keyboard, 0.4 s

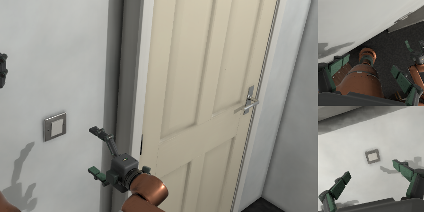R -128 865 1227, -71 0 70, 0 100 0, 138. L -420 592 1084, 0 100 0, 100 0 1, 138. Camera 2070, 5 49 87, 100 -9 0

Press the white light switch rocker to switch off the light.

R> a9 r2 w7 x40
